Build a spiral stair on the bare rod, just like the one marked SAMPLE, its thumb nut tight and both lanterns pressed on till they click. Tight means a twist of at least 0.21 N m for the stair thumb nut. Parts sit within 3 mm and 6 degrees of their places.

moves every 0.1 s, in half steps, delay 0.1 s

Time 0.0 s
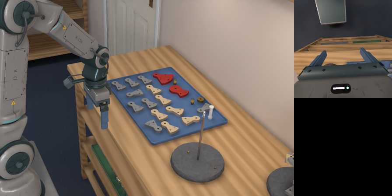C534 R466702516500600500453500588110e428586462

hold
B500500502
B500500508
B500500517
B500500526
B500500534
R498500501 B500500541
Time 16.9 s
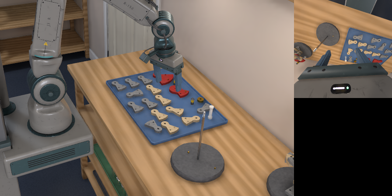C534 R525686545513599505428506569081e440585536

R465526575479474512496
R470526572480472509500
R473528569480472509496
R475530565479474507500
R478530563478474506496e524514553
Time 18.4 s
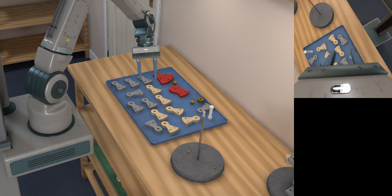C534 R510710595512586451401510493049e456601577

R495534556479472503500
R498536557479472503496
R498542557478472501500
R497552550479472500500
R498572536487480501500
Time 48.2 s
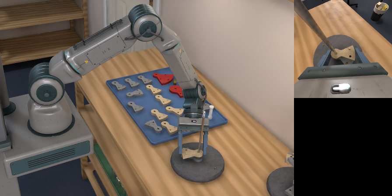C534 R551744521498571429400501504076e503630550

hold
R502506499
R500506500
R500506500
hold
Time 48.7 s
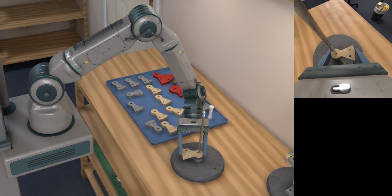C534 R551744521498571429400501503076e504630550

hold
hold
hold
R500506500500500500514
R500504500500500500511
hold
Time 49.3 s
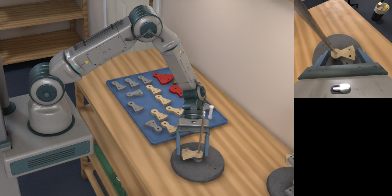C534 R551745521498570429400500503090e504631550

hold
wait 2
R500498500
R499494498
R499490498
R500486500
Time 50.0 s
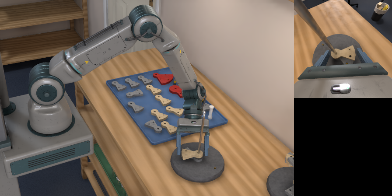C534 R551744521498571429400501503087e504630550

R501486502
R500490500
R500494500
R500496500
hold
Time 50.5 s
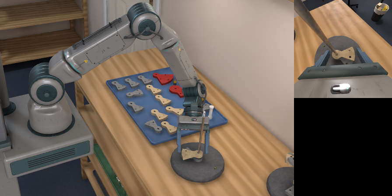C534 R551742521498571429400501503087e503628550

hold
hold
R500498500
R500494500
R499490498
R499490498
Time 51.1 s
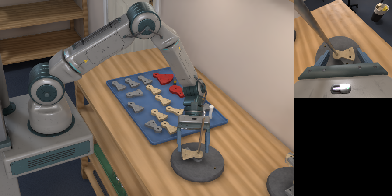C534 R551741521498571429400501503087e502628550

R500492500
R500494500
hold
R500498500
R500500500500500500470
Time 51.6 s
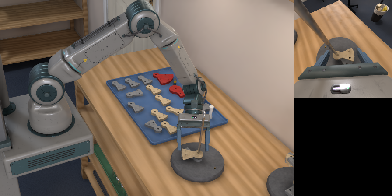C534 R551739521498571429400501503087e501627549

hold
R500500500
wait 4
R500502500
R500504500
R500506500
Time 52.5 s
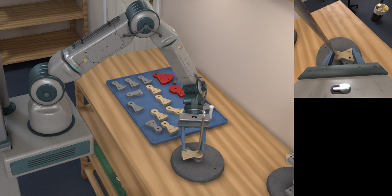C534 R551739521498571429400501503057e501627549

R500508500
R500508500
R500508500
R500508500
R500508500
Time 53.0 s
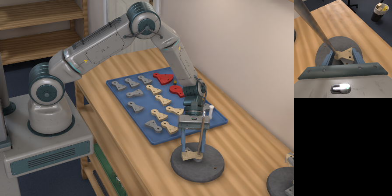C534 R551741521498571429400501503057e502628550

R500506500
hold
R500502500
hold
hold
R500498500501500502505
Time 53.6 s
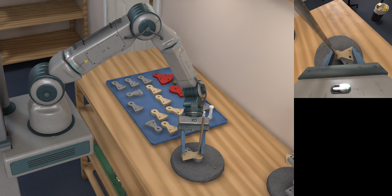C534 R551742521498570429400501503057e503629550

R500494500501500502507
R500490500
R500488500
R500490500
R500494500
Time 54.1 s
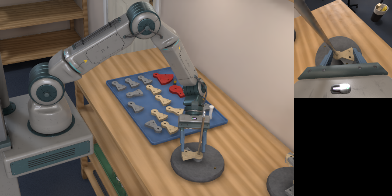C534 R551740521498571429400500503064e502628549

R500496500
R500498500500500500505
hold
hold
R500500500500500500497
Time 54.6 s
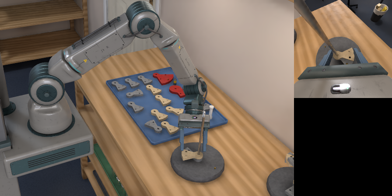C534 R551739521498571429400500503069e502627549

hold
hold
R500484521
R500466544
R497450566500498500500
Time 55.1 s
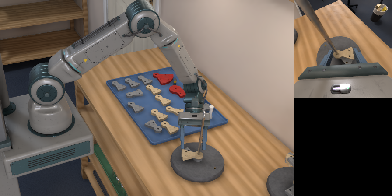C534 R551737524498571429400500503066e501627550

R490446579500496500495
R477460589500490500500
R465478592500484500491
R457488594500480500500
R455490595500478500495e469484538
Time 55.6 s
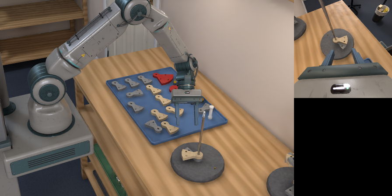C534 R545727547504571430400500494057e494620558

R454488593500478500500
R455488590500478500496
R454488593500478500500
R454490593500478500496
R454494593500478500500
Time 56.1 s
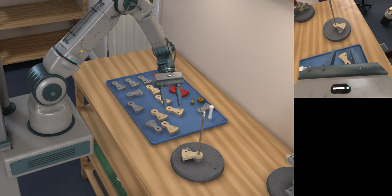C534 R533724572519571432404500473044e485616569

R454498593500478500500
R452500594500478500500
R453502596500478500496e482512540
R455504595500478500500
R454508593500480500500
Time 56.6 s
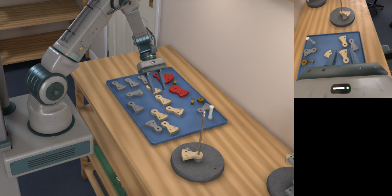C534 R521724598533571437411501454040e477616580

R451510595500478500500
R450514593500478500500
R451518592500478500500
R450520591500478500503
R450522593501478502500
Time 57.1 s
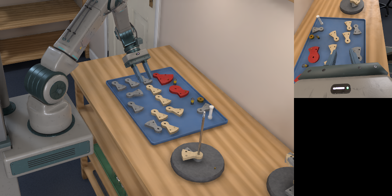C534 R508728623545570445422500437040e471623593

R450520593501478502496
R452520594500478500500
R454520593500478500500e473546545
R457520589500478500500
R462522582502480499500
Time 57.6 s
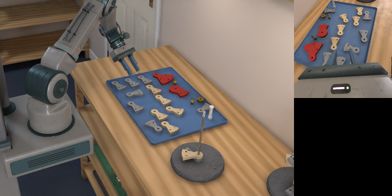C534 R495733648554571455437499423039e463633606

R473532557502486499500
R485540530
R496536509500498500500
R497524502
R497514499
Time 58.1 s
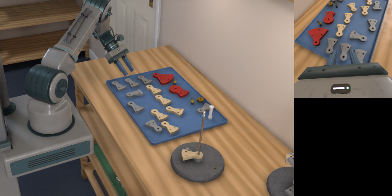C534 R489741659558571460443500418039e458644614

hold
R500502500
hold
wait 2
R501516502
R499532503500498500500
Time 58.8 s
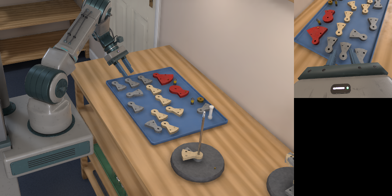C534 R489743659558571460443500418039e458645615

R499538503
R501532502
R502524499
R500516500
hold
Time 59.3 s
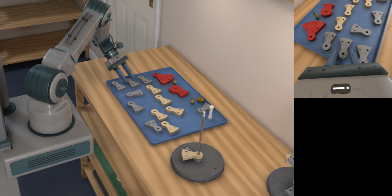C534 R489751660559571460444500417039e457651617

R500502500
R502500499500500500482
hold
hold
hold
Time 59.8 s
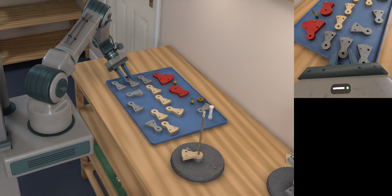C534 R489752660559571460444500417030e457652617

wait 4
R500484500
R501466497
R505448485500504500500
R514438469500510500500e519450473
R526436448500518500500
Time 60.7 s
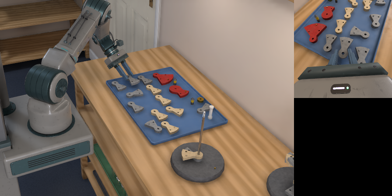C534 R489746659558571460443500418030e458647615

R532440431500524500500
R536444422500526500500
R536444422500526500500
R537442424498526501500
R537442424498526501500
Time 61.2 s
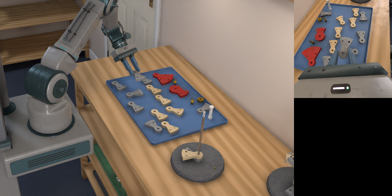C534 R498730641549571450428501431030e465631604

R534442423500526500500
R533444421500524500500
R533444421498524501500
R536444422497526499500
R539442423499526498500e514464444
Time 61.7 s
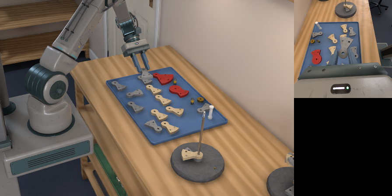C534 R507715620536571440414500449030e469617589

R540444422500526500500
R538446418500528500500
R536448417498528501500
R537452416498528501500
R541456414500528500500
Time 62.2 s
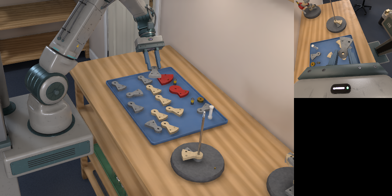C534 R517700598520571432404500472030e471608575

R542462416500530500500
R541466419500532500500
R541470419499532498500
R540472417499532498500
R541478414498534501500
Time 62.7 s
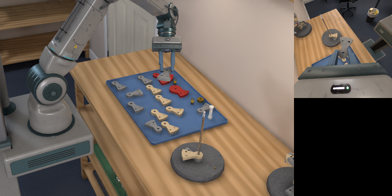C534 R528690576500571430400500500030e474604563

R543484413498534501500
R545494414500534500500
R542500416500536500500
R543502418500536500500
R544502420500534500500
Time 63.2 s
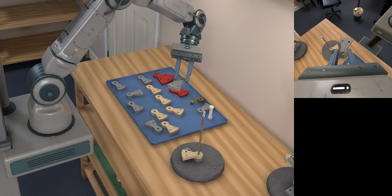C534 R539687553477571433405500532030e482607555

R541504419499534498500
R539508420499536498500
R539508420500536500500
R540508422500534500500
R531518438500526500500
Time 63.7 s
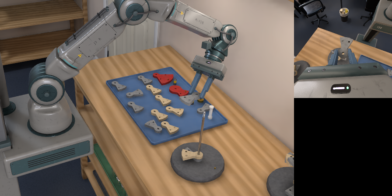C534 R550688531457571444421500561030e494617547

R519528461498516501500
R509526483
R504518495
R502510499
R500506500
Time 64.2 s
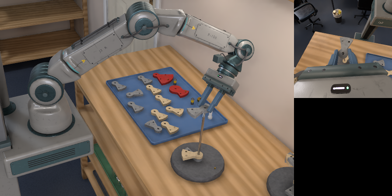C534 R555694521449570450430500572030e501625542

hold
hold
R500502500
R499506498
R499510498
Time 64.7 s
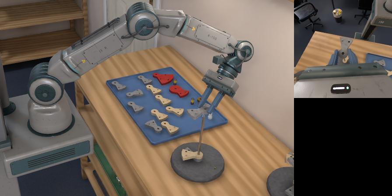C534 R555695521449570450430500571030e502625542

R499510498
R497512499
R499518498
R500526500e507508492
R500530500
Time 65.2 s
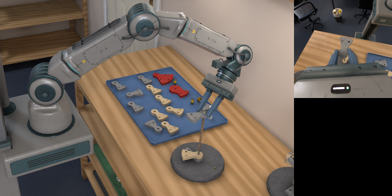C534 R555699521449570450430500571030e502626542

R499536498
R498550501
R498546501
R500544500
R500546500
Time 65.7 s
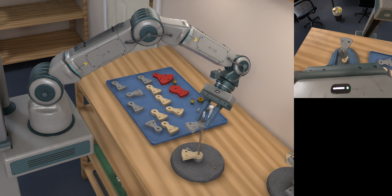C534 R555709521450570450430500571030e505630542

R500548500
R498548501
R500548500
R498548501
R498548501
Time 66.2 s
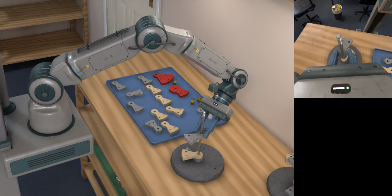C534 R555722521449570450430500571030e508636542

R498548501
R497548499
R498548501
R498544501
R498538501
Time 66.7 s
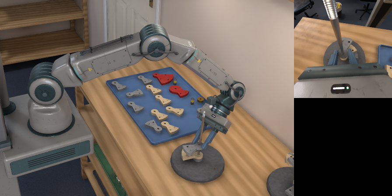C534 R555735521450570450430500571030e512643543

R498528501502502499500
R500516500
hold
hold
R500500500
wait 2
R500500500
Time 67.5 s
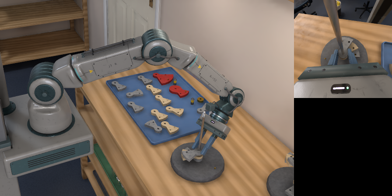C534 R555740521449571451430500572030e513648543

R500502500
R500504500
R500506500
R501506497500498500500
R501506497
R500504500
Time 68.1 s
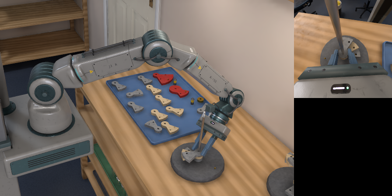C534 R555741521450571451430500571030e513648543

hold
R500502500
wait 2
R500504500500500500514
R500504500500500500512
hold
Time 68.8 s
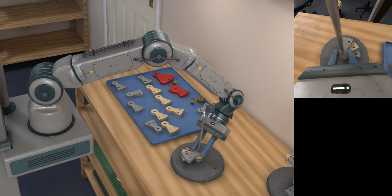C534 R555742521450571450430500571042e514649543

hold
hold
hold
R500496500
R500492500
R500490500
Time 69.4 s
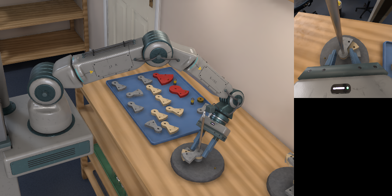C534 R555742521450571450430500571042e514649543

R500488500
R500486500
R500488500
R500492500
hold
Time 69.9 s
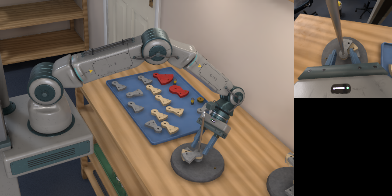C534 R555739521450571450430500571042e513647543

hold
hold
R513484515
R528466532
R539448552500496500500
R538444561500492500500
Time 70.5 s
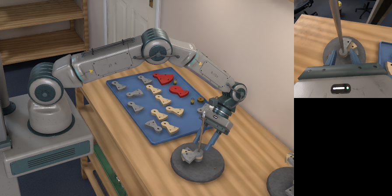C534 R558735524450571450430500571042e513648544

R514458568500482500500
R487478570500470500503
R473486569500464500500
R471490565500464500500
R471492565500464500496
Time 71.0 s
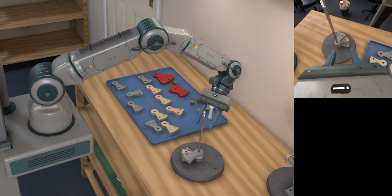C534 R560726542461571441417500556045e509642555

R469492566500462500495
R469492566500462500500
R470494564500464500500e467468531
R471494565500466500500
R469496566500464500500
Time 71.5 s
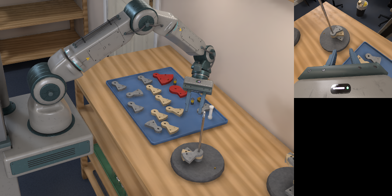C534 R552724560483571431403500524040e499631566

R466498570500464500500
R469502571500464500500
R471506570500464500500
R472508571500464500500
R470512572500464500500
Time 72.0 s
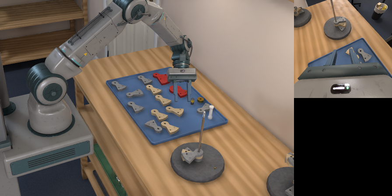C534 R544724579507571430400500491040e490625575

R468516573500464500500
R470518572500464500500
R471520570500464500500
R471522570500464500500
R470522572500464500500e481506527
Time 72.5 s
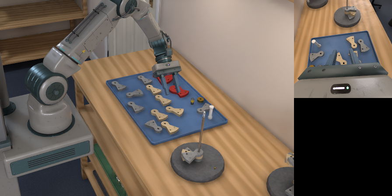C534 R536728598530570435409500458040e482625584

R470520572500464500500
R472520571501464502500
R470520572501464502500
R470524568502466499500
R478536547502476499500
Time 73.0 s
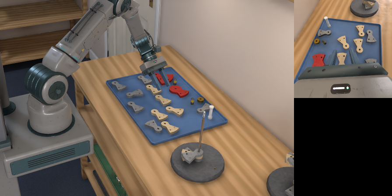C534 R528734618549571449428500431040e477627593

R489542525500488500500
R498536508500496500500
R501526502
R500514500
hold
